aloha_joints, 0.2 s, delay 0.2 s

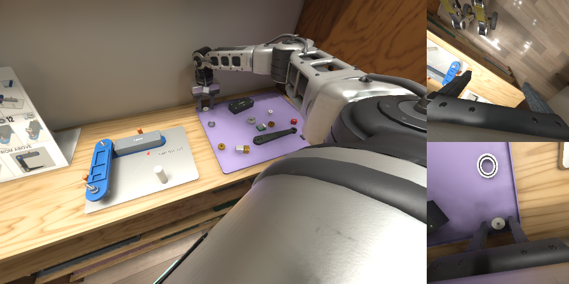R joints 81 51 -94 63 -90 78 -144, 531 -397 18, 0 0 -100, 39 92 0, 44. L joints 3 126 27 112 135 -99 34, 300 310 353, 0 0 -100, 0 100 0, 110. Torso joints 366. Base. Head -42 50. Camera 97 -52 434, 48 -43 -77, -67 -74 0
[0.047, 2.199, 0.478, 1.961, 2.359, -1.731, 0.602, 1.00, 1.421, 0.883, -1.644, 1.103, -1.572, 1.360, -2.520, 0.40, 0.366, 0.000, 0.000, 0.000, -0.734, 0.873]

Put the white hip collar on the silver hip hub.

[0.047, 2.198, 0.478, 1.961, 2.359, -1.731, 0.602, 1.00, 1.421, 0.882, -1.643, 1.101, -1.572, 1.360, -2.520, 0.15, 0.366, 0.000, 0.000, 0.000, -0.733, 0.872]
